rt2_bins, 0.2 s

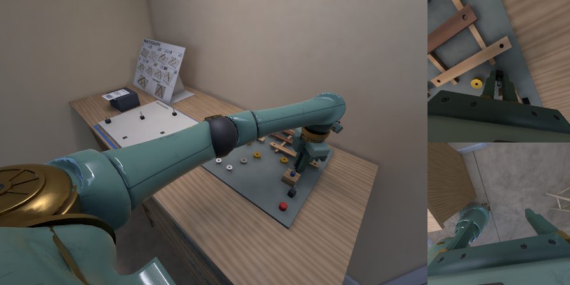R 381 -470 1098, 0 0 -100, 0 -100 0, 110. L 644 127 883, 0 0 -100, -65 -76 0, 15. Base. Camera 159 58 1310, 56 53 -63, 69 -73 0

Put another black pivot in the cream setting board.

0 128 128 128 128 128 128 0 128 128 135 128 128 128 255 128 128 128
